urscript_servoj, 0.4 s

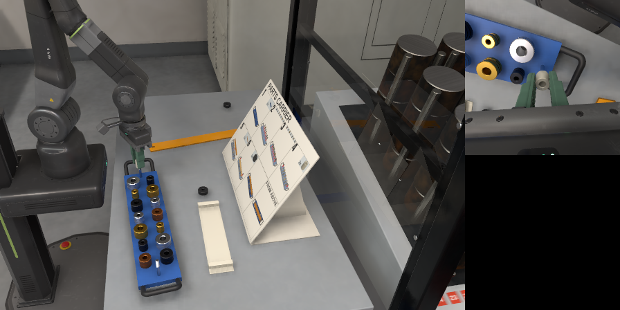R joints 15 14 124 0 42 -42, 295 -131 81, 0 0 -100, -45 89 0, 18. Torso joints 416. Base. Camera 370 -1166 824, 16 80 -58, 98 -18 2
servoj([0.2639, 0.2484, 2.1609, 0.0006, 0.7338, -0.7366])
rq_move(213)
set_torso([0.416])
set_base([0.000, 0.000, 0.0000])

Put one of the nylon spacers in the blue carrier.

servoj([0.2623, 0.2800, 2.1723, 0.0005, 0.6897, -0.7350])
rq_move(255)
